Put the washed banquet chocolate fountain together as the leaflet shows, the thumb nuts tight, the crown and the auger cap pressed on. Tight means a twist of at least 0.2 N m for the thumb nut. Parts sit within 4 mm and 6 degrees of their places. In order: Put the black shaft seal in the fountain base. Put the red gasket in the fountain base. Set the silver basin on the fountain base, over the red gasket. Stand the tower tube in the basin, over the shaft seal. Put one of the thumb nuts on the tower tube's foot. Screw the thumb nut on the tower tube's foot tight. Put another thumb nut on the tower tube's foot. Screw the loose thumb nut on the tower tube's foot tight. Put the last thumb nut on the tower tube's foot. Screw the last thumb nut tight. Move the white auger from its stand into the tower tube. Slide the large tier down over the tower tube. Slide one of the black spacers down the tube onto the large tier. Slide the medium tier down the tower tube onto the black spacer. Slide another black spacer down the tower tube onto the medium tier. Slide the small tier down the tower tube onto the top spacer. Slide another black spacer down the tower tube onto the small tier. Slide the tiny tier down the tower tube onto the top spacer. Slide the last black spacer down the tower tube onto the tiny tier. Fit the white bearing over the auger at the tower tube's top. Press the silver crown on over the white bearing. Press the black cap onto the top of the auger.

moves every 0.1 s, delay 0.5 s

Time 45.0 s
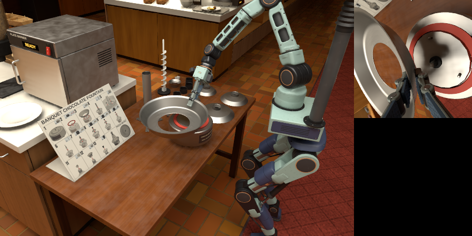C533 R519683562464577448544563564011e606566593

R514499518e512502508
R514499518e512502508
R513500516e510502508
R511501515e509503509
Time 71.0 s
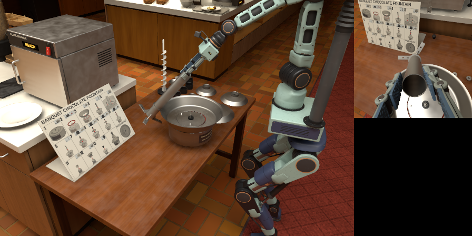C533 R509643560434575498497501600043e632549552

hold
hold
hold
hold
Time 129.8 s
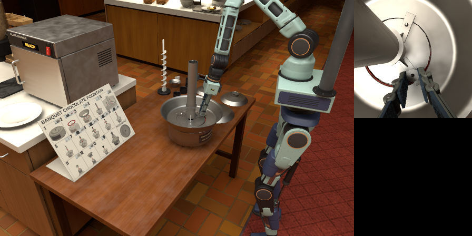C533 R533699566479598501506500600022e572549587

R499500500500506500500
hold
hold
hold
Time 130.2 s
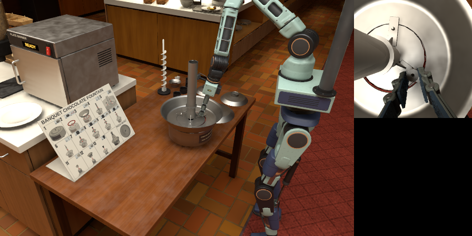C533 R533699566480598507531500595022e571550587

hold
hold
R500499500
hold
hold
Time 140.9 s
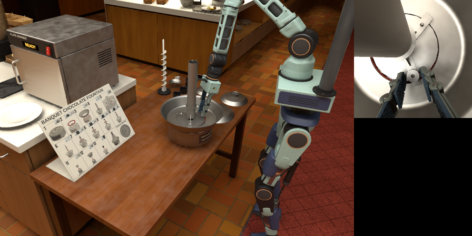C533 R533699567480598492462500593032e571547584

R500500501500482500500
R499500500500482500500
R499500500500481500500e495501493
R499500500500481500500
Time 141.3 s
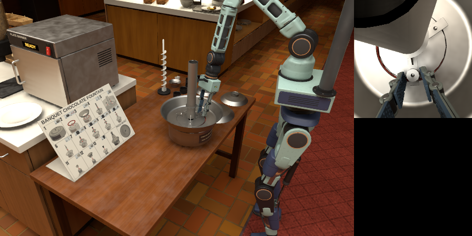C533 R533699568483598486438500578032e570547582

R499500501500484500500
R500500501500487500500
R500500500500491500500
hold
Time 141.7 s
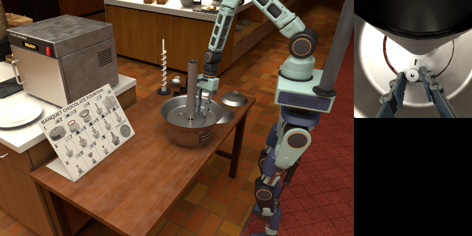C533 R533699568488598482419501558032e569548580

hold
hold
R500500500500500500482
hold
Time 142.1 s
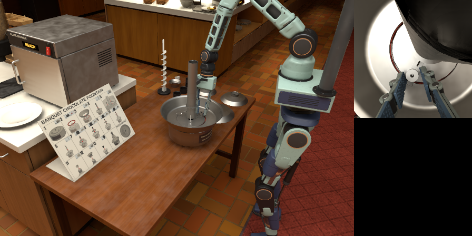C533 R533699569492598480407501538032e568548580

hold
hold
hold
hold
R500500500500505500500
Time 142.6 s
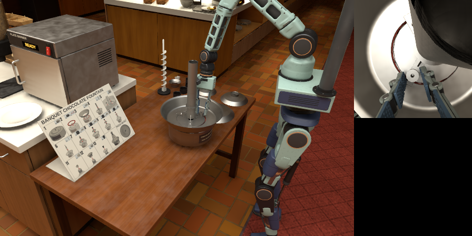C533 R533699568493598480407501536025e568549580

R500500500500510500500
R500500500500514500500
R500500500501517500500
R500500500500518500500
R500501500500518500500
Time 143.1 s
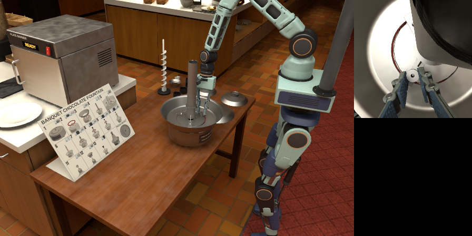C533 R533699568493598480407501537022e568548580

R500500500500518500500
R501500500500519500500
R501500500500519500500
R501500500500518500500
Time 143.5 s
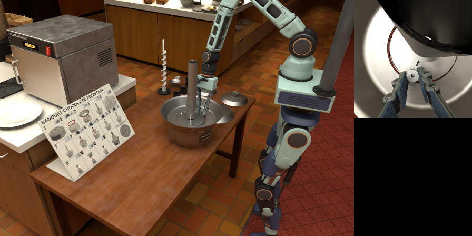C533 R533699568488598482418500557022e569548581

R501500500500518500500
R501500499500518500500
R500500499500518500500
R500500499500518500500
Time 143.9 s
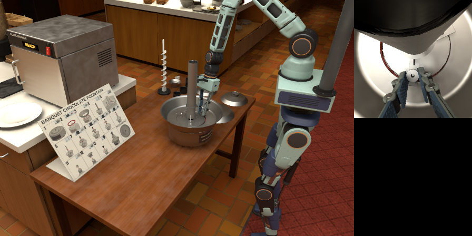C533 R533699568483598486437500578022e570547582

R500500499500518500500
R500500499500518500500e502503508
R500500499500519500500
R500500499500519500500
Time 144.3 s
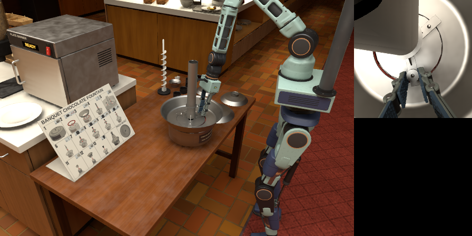C533 R533699567480598492461500592022e571547585

R500500499500518500500
R500500499500518500500
R500500499500518500500e499504504
R500500499499518500500
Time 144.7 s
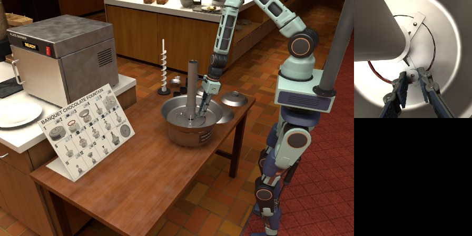C533 R533699567479598498488500599022e572548587

R500500499499515500500
R500500499500511500500
R500500500500506500500
hold
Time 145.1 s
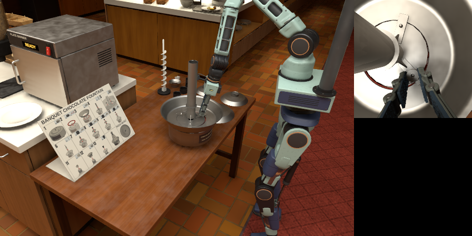C533 R533699566479598504517500599022e571550588

hold
R500500500500500500515
R500500500500500500509
hold
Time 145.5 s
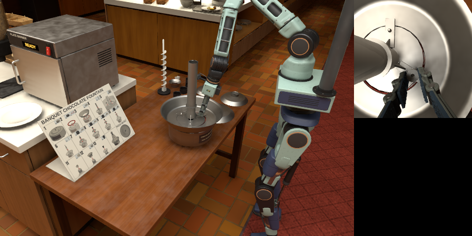C533 R533699566480598508536500593022e571551588

hold
R500500500500497500500
R500500500500493500500
R500500501500489500500
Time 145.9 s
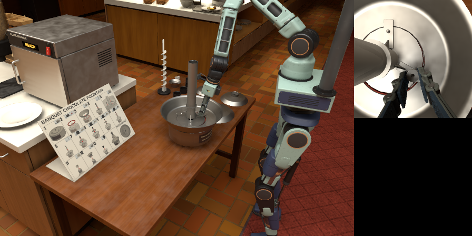C533 R533699566480598508537500593026e571551588

R500500501500485500500
R500500501500482500500
R500500500500481500500e503498502
R500500501500481500500
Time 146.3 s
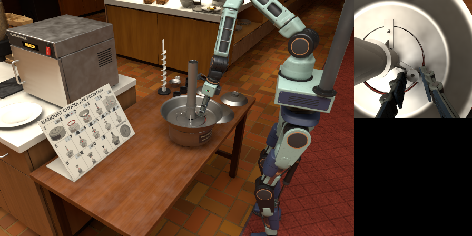C533 R533699566480598507534500594032e571551588

R500500501499482500500
R500500500500482500500
R500500500500481500500
R500500501500482500500
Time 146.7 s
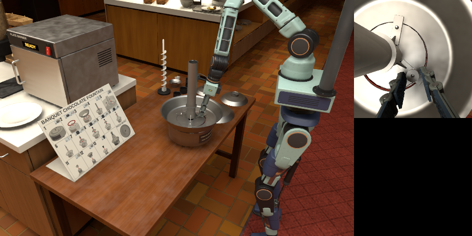C533 R533699566479598502511500599032e572549588

R500500501500482500500
R500500501500481500500
R500500501500482500500
R500500501500482500500
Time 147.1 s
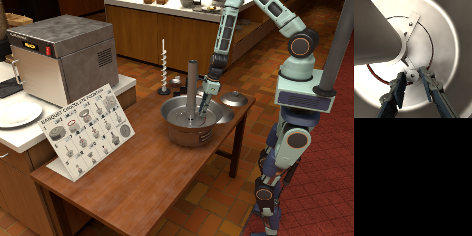C533 R533699567479598496483500598032e572548586

R500500501500482500500
R499500500500482500500
R499500500500481500500
R500500501500481500500
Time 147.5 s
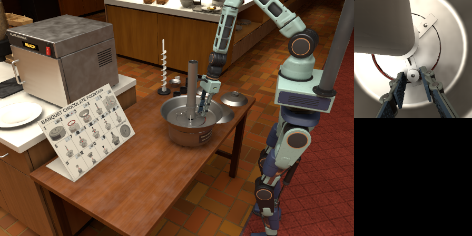C533 R533699567481598490456500590032e571547584

R499500501500482500500
R499500500500482500500e495501491
R499500500500482500500
R499500500501484500500
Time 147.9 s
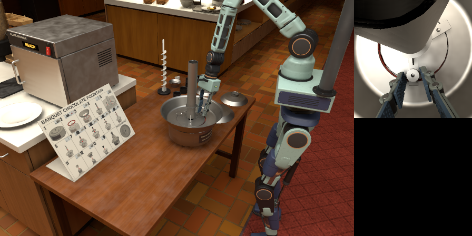C533 R533699568484598485433500574032e570547582

R500500501501487500500
R500500500500491500500
hold
hold
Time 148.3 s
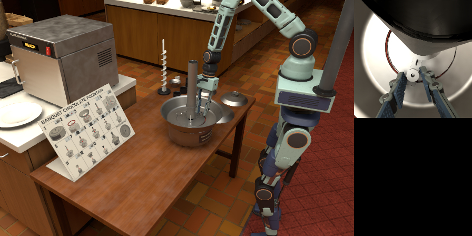C533 R533699568489598481415500552031e568548579

R500500500
hold
hold
R500500500500500500482
